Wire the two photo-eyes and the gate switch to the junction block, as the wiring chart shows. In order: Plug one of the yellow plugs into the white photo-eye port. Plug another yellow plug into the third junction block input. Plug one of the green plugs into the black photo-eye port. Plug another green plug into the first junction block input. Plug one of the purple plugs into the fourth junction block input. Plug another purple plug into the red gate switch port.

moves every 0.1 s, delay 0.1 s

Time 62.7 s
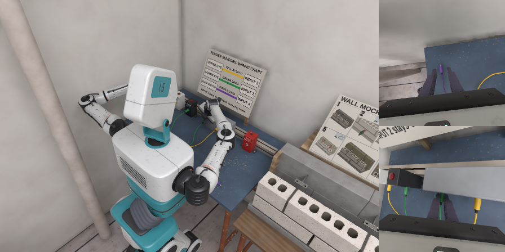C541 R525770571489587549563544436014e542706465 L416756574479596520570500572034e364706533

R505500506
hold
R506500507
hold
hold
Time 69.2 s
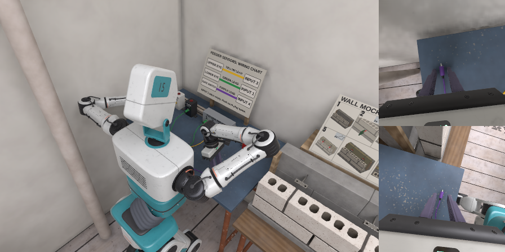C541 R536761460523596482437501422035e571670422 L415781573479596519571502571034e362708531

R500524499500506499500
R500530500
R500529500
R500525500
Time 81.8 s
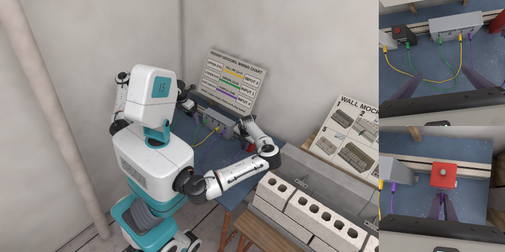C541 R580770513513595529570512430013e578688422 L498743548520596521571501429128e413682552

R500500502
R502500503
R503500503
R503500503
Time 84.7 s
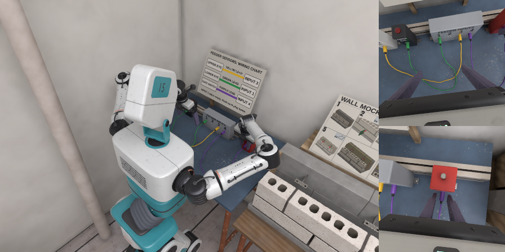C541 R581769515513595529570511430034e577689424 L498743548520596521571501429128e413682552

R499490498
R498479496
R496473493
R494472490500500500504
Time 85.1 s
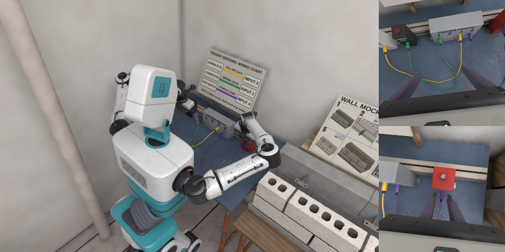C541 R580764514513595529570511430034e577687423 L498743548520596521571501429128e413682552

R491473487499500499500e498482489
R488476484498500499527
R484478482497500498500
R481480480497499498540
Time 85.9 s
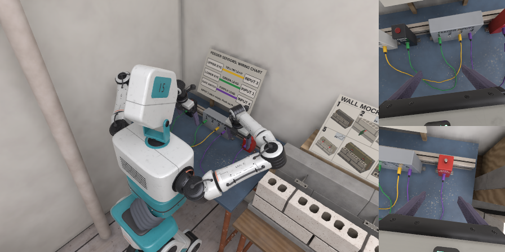C541 R566745497518595525571505430106e576674412 L498743548520596521571501429128e413682552

R478495481498500499500
R483498486
R491499493
R497500498
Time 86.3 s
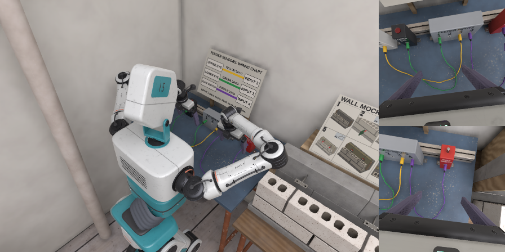C541 R557743490519595523571503429128e575670408 L498743548520596521571501429128e413682552

hold
R500500500499500500500
R500500500
hold
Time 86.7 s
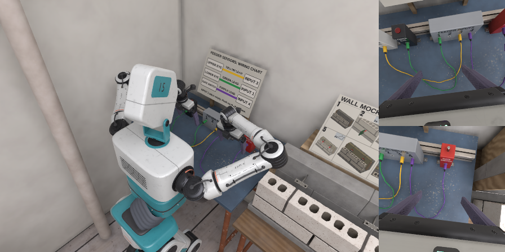C541 R557743490519596522571502429128e575669409 L498743548519596521571501429128e413682552

hold
hold
hold
hold
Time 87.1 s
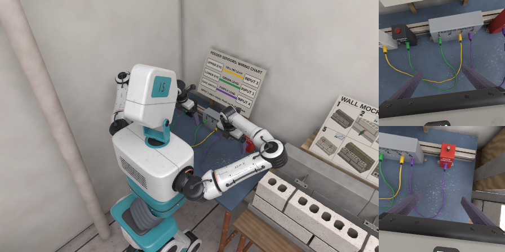C541 R557743490519596522571502429128e575669409 L498743548520596521571501429128e413682552

hold
hold
hold
hold
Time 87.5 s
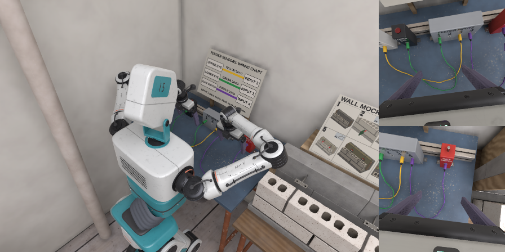C541 R557743490519596522571502429128e575669409 L498743548520596521571501429128e413682552

done
